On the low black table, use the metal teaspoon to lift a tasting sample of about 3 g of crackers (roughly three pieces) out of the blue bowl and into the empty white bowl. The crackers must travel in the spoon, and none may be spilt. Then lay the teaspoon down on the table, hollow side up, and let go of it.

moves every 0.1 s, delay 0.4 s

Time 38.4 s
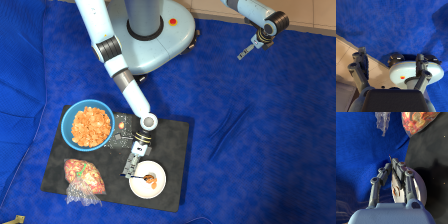C572 R464756269464533413482589541002e446707382 L593749402491599512419500441104e552708459

R505503485510489514500
R506505487509490513500
R506506489508490512500
R506506490507491510500
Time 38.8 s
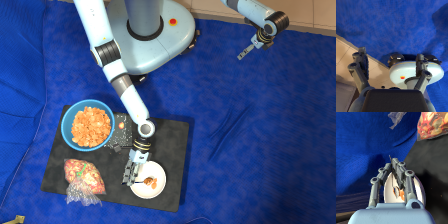C572 R465756262468541414454573551002e446705376 L593749402491599512419500441104e552708459

R504504494504494506500
hold
hold
hold
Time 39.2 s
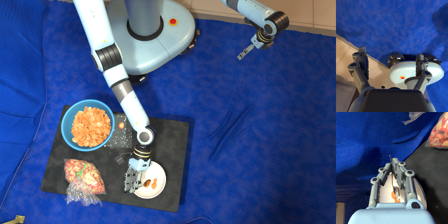C572 R467758256472546416434554551002e448702369 L593749402491599512419500441104e552708459

hold
hold
hold
R499504501502500501500
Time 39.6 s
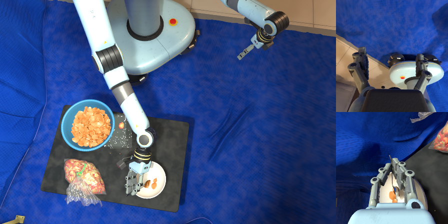C572 R468759254474548416428549550002e449700367 L593749402491599512419500441104e552708459

R498508503503499501500
R498509504503499501500
R498506506502498501500
R499503508502498502500
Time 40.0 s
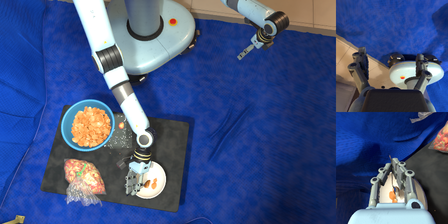C572 R468759255474548416428549550002e449700367 L593749402491599512419500441104e552708459

R499501510501497503500
R500500510501497504500
R500500511501497504500
R501498510500497503500
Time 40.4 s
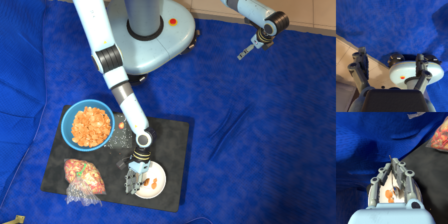C572 R468762256475550417426546550002e448701368 L593749402491599512419500441104e552708459

R500498510500497503500
R500497508499498503500
R501495506499498503500
R500493504498500501500
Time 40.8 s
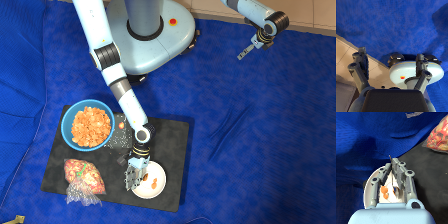C572 R467762260476551417422541548002e446704372 L593749402491599512419500441104e552708459

R499491502496502498500
R497488500494505495500
R496487499493506493500
R497492499495504495500
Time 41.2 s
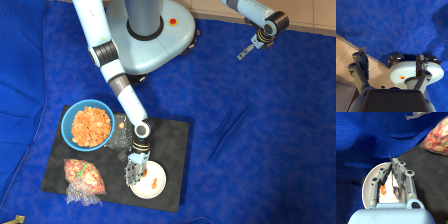C572 R468760264477549416419537545002e443706377 L593749402491599512419500441104e552708459

hold
R500500500
hold
R501500498
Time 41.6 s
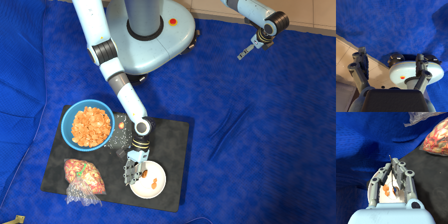C572 R467756264475545414424546546002e442706378 L593749402491599512419500441104e552708459

R504503489502500500500
R507505480503500501500
R508506478504499500500
R507507482504499499500
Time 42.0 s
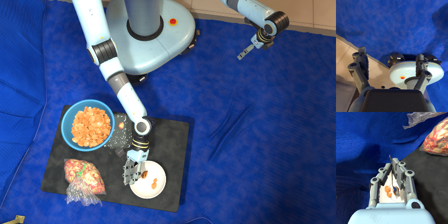C572 R466755264474543414425548546002e442706379 L593749402491599512419500441104e552708459

R504508486503500499500
R502508491503500500500
R500509497502500499500
R499510501501501498500
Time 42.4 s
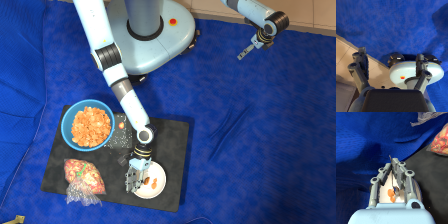C572 R469757256475547415425545548002e447703371 L593749402491599512419500441104e552708459

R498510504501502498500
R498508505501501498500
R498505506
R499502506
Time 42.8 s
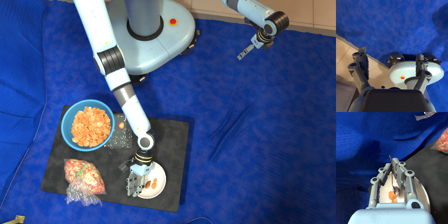C572 R470761253475550417425545549002e451699365 L593749402491599512419500441104e552708459

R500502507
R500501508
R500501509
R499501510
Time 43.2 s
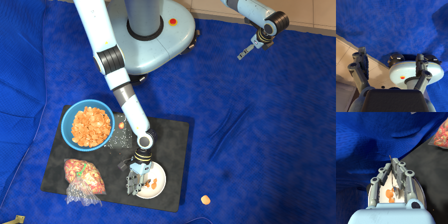C572 R469763255475551418427546551002e451699365 L593749402491599512419500441104e552708459

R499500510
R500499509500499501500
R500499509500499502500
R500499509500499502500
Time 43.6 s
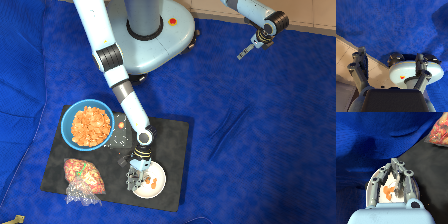C572 R469764259475551418427546551000e449701369 L593749402491599512419500441104e552708459

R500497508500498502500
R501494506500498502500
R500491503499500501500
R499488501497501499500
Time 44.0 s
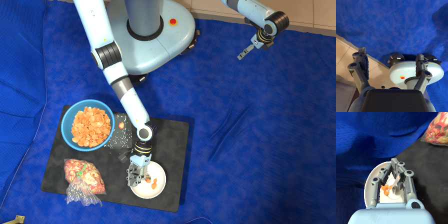C572 R469764263475551418426544550000e447704373 L593749402491599512419500441104e552708459

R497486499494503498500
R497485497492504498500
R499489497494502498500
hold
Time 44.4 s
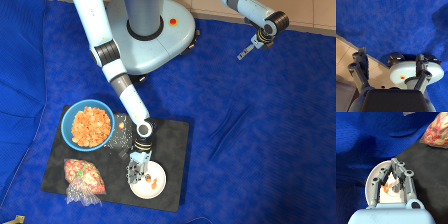C572 R469760265475550417424544549000e445705377 L593749402491599512419500441104e552708459

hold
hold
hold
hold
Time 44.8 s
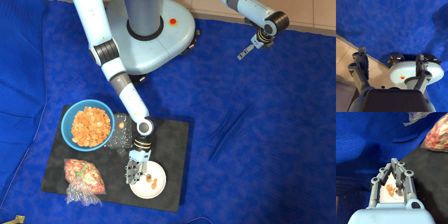C572 R468755264474544414427550547000e444706378 L593749402491599512419500441104e552708459

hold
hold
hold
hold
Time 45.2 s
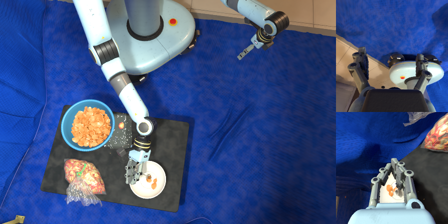C572 R468755264474544414427550547000e444706378 L593749402491599512419500441104e552708459

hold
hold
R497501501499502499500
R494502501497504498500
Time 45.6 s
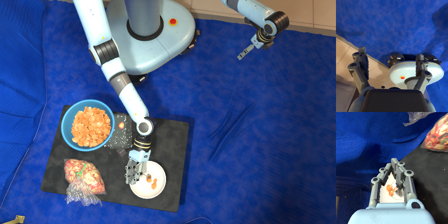C572 R468755264474544414427550547000e444706378 L593749402491599512419500441104e552708459

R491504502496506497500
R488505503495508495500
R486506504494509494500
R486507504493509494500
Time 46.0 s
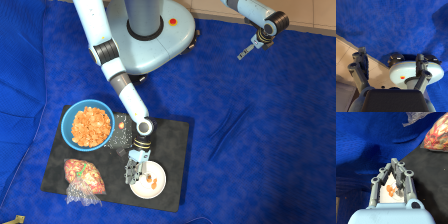C572 R467756264473543414429551548000e444706378 L593749402491599512419500441104e552708459

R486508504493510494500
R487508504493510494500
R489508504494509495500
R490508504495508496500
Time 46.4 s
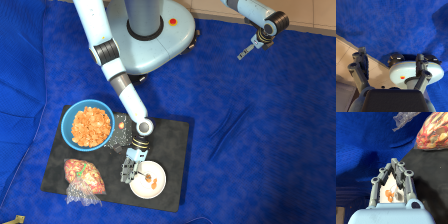C572 R462758265466538414439560551000e444706378 L593749402491599512419500441104e552708459

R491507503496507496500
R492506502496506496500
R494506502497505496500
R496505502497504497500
